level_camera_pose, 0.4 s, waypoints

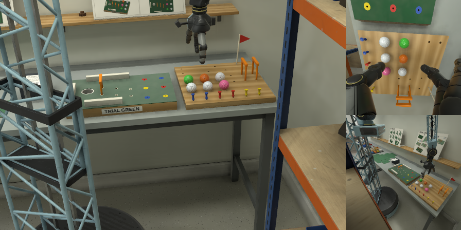R 91 695 1735, 0 100 0, -12 0 99, 93, tips 0 -60 176, 30 124 157, 0 57 178, -30 124 157. Base. Camera 832, -2 50 87, 100 3 0
R523674684500600500488500599093t500500500i500500500m500500500r500500500 B500500500

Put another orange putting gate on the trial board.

R560673692500600500488500599094m500501500r500500501
